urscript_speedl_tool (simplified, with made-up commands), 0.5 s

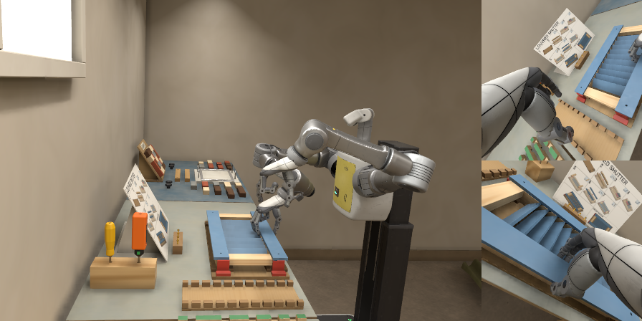R 136 566 1545, 0 100 0, -99 0 -12, 47, tips 13 17 134, 26 80 135, 7 81 135, -11 47 61. L 122 342 1201, 1 100 0, 92 -1 -39, 44, tips 12 -9 132, 16 -93 134, 7 -47 80, -11 -43 71. Base. Camera 1475, 1 18 98, 100 -6 0

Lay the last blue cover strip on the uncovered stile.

right: speedl(in_tool([-0.001, 0.002, 0.002, 0.00, 0.00, 0.00]), a=5)
right: rq_move(101)
right: set_thumb([-0.002, -0.036, 0.003])
right: set_index([0.001, 0.032, 0.002])
right: set_middle([0.000, 0.027, 0.002])
right: set_ring([0.000, -0.003, 0.006])
left: speedl(in_tool([0.000, 0.000, 0.000, 0.00, 0.00, 0.00]), a=5)
left: rq_move(145)
left: set_thumb([0.000, 0.000, 0.000])
left: set_index([0.000, 0.000, 0.000])
left: set_middle([0.000, 0.000, 0.000])
left: set_ring([0.000, 0.000, 0.000])
set_base([0.000, 0.000, 0.000])
